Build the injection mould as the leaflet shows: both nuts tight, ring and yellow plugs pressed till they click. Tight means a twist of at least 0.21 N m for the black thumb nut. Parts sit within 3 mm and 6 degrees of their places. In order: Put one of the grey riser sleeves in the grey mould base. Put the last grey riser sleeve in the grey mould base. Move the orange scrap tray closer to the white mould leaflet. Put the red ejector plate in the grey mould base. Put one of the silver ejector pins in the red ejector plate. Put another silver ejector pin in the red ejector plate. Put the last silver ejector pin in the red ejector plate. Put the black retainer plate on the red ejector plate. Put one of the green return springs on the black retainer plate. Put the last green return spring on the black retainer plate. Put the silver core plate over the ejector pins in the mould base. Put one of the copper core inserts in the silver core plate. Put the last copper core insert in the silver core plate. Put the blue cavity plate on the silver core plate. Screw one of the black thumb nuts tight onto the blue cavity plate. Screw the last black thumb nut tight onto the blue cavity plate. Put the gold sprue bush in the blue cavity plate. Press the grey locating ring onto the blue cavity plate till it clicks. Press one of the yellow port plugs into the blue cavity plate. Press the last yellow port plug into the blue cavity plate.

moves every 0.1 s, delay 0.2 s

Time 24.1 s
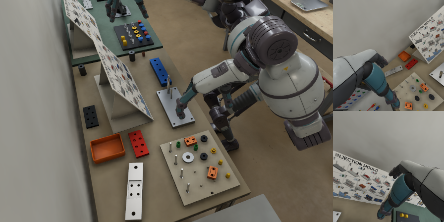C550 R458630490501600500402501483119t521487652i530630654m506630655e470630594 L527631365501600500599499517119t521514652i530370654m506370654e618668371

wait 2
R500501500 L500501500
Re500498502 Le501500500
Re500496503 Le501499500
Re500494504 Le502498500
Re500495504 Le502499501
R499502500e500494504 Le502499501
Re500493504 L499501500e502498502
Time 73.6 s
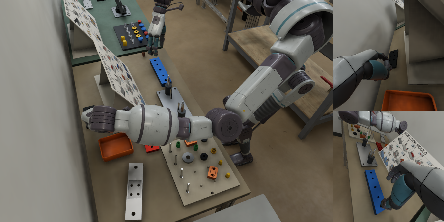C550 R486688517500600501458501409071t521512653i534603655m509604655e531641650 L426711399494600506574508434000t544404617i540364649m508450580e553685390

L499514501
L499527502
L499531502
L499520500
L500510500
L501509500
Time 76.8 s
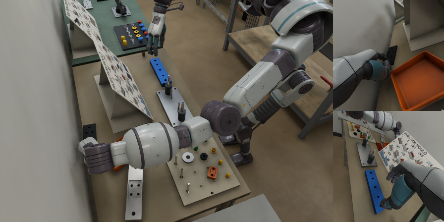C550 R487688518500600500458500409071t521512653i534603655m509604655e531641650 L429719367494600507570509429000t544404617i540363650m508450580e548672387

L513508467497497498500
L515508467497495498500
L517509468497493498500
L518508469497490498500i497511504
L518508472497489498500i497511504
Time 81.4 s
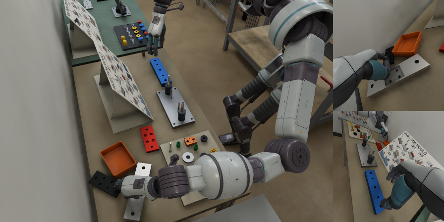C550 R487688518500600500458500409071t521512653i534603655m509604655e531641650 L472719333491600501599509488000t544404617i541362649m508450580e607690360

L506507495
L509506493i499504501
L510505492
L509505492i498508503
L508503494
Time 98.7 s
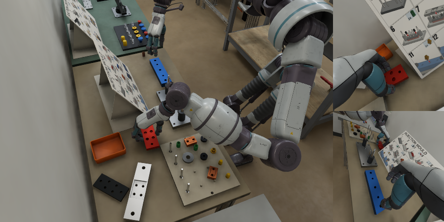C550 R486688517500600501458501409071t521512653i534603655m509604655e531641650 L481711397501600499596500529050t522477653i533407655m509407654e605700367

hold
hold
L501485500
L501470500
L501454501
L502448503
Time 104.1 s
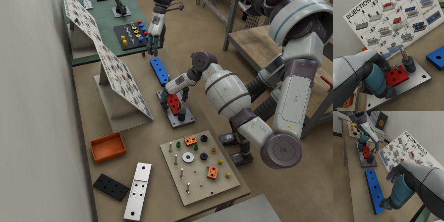C550 R486688517500600501458501409071t521512653i534603655m509604655e531641650 L509709443500600502594499535068t521487653i533398655m509398655e597682358

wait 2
Li500499500m500501500
Lt500506501i498492501m499515494
Lt500516501i494484501m498536476
Lt500524499i493478499m499543453
Lt500522498i492481498m501531448
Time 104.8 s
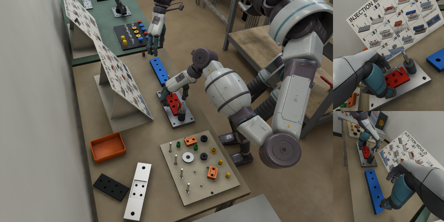C550 R486688517500600501458501409071t521512653i534603655m509604655e531641650 L509708443500600502594499535069t521492654i531390656m507415647e596682358

Li493488497m502513464
hold
Lm500501494
hold
hold
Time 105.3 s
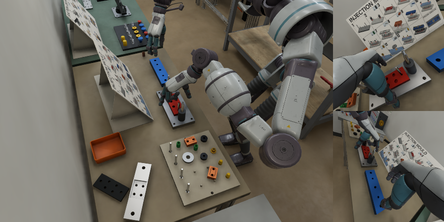C550 R486688517500600501458501409071t521512653i534603655m509604655e531641650 L509708443500600502594499535085t521514652i521371653m509446595e596682358

L500486500t500493502i500508502
L500470500t500490502i500512502
L499453498t500487501i500514501e483482498
L500445495t500488500i500512500e481476497
L499441488500501500500t500491500i500510500e486472494
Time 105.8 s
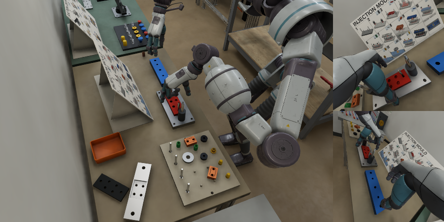C550 R486688517500600501458501409071t521512653i534603655m509604655e531641650 L509698443500600502594499535070t521504654i521383655m508446593e593679358

L499447481500503500500t500491500i500510499
L497469464500504500500t500490500i500511493
L496492450500506499500t500490496i501511487
L495508440499506499500t501490490i503510483
L495511439499506500500t502490485i503509487e564471474
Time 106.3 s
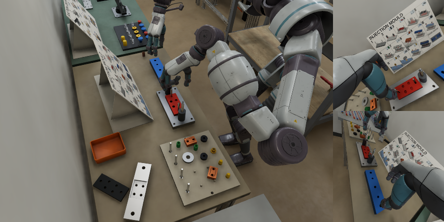C550 R486688518500600500458500409071t521512653i534603655m509604655e531641650 L508678430501600501595499530045t521489653i522401648m508446593e598667351

L495513439500506501500t502492484i502509493
L495512440500507501500t501493488i501510498
L495513440500507501500t500492494i501510500
L495513441500506501500t500490498i500505500
L495514443500506501500t501491500i501505500
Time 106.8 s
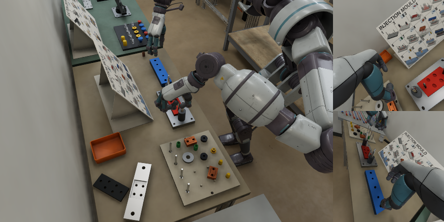C550 R487688518500600500458500409071t521512653i534603655m509604655e531641650 L506684400501600500598499518023t524475634i525416635m508446593e626652342

L496515448500505501500
L497519461500504501500t500494500
L498522474t500501499i500503499
L499521487499501500500t500495497i501509496m500500497
L500517495t500501500i499500500m500499500
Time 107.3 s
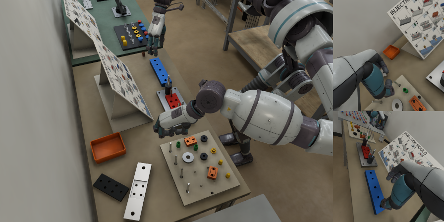C550 R487688517500600500458500409071t521512653i534603655m509604655e531641650 L505692378501600501599499510010t524464633i526421635m508446593e638642341

L500509499t500497500i500498501
Lt500499501i499495502m500500502
L500500500
hold
hold
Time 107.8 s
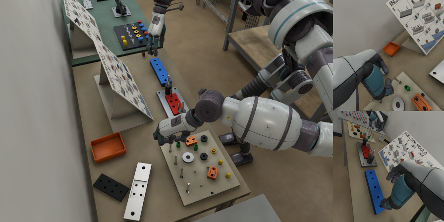C550 R487688517500600501458501409071t521512653i534603655m509604655e531641650 L505696376501600500599499510008t524462633i526422635m508446593e639643341

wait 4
L499508505
L498517509500501500500
L498525508
L499525503t500498500i500501500
L500520501t500494500i501505500
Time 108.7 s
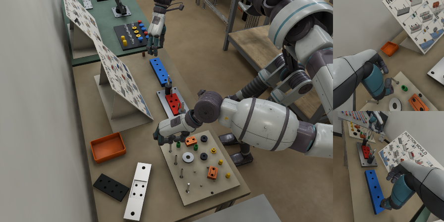C550 R486688517500600501458501409071t521512653i534603655m509604655e531641650 L504702379501600500600499509008t524462633i526422635m508446593e637646341

L501513500
L500505500i501505500
L500502500i500505500
Lt500498500i500505500
Li500505500
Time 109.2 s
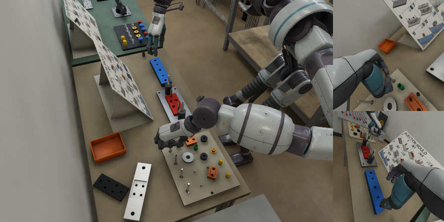C550 R487688517500600501458501409071t521512653i534603655m509604655e531641650 L504708379501600500600499509000t525456633i527427635m508446593e637647341

Lt499501500i500502500
Lt500500499i500501499
Lt500497498i500503498m500500497
Lt501495498i501503498m500501496
Lt501495498i501504498
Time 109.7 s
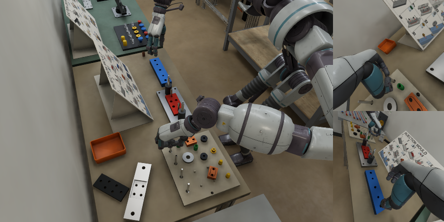C550 R487688517500600501458501409071t521512653i534603655m509604655e531641650 L504708379501600500600499509000t524456633i527431635m508446592e637647341

Lm500500496
Li501504498m501500496
L500496500t500496499m501500496
L500489500m500500496
L500483500i500505498m500500496
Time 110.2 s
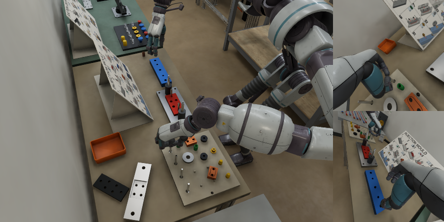C550 R486688517500600501458501409071t521512653i534603655m509604655e531641650 L504708379501600500600499509000t524455632i528431635m509447586e637647341

L500481500t501495498m500500496
L500485500
L500492500m500499498
hold
hold
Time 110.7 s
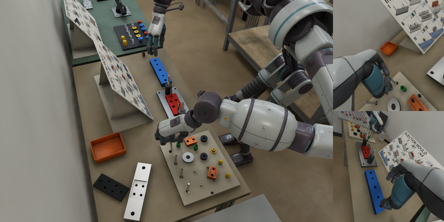C550 R487688517500600501458501409071t521512653i534603655m509604655e531641650 L504701379501600500600499509000t524454633i527431635m509446581e637646341

L500491508501502500500m500498498
L500483519501505501500
L500480535501510501500e491503500
L500484547500514501500
L500487555501515501500
L500488556501515501500
